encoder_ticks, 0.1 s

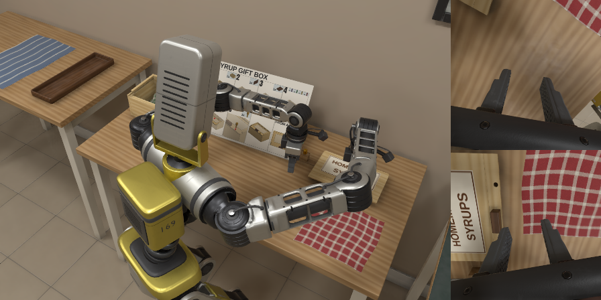R joints 105 30 -110 68 -73 84 -90, 555 -209 143, 0 0 -100, -82 -58 0, 40. L joints 90 5 -82 80 89 -98 20, 443 -41 143, 0 0 -100, -82 -58 0, 40. Torso joints 357. Base. Camera -371 -725 1150, 45 59 -67, 79 -61 0
3247,2394,800,2825,1214,3007,1019,40,3070,2105,1116,2956,3055,934,2276,40,357,0,0,2048

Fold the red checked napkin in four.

3247,2393,800,2824,1214,3007,1019,40,3070,2106,1116,2956,3055,934,2276,40,357,0,0,2032
